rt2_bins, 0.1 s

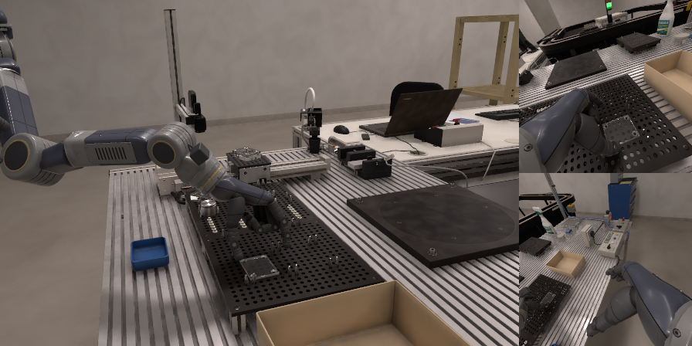R 552 -74 311, 32 55 -77, 76 -64 -14, 96, tips 15 -12 123, 21 106 124, 4 106 125, -13 107 122, -28 104 102. L 751 223 66, 35 -24 -91, -68 -73 -6, 50, tips 15 -3 124, 15 -91 126, 6 -44 74, -10 -40 66, -21 -39 59. Camera 1071 -368 430, -45 83 -32, 88 47 -3

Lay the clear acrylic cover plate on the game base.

0 128 128 128 128 128 128 0 128 128 128 128 128 128 128 128 128 128 128 128 128 128 128 129 126 128 126 127 129 127 128 127 127 128 130 125 128 128 128 128 128 128 128 128 128
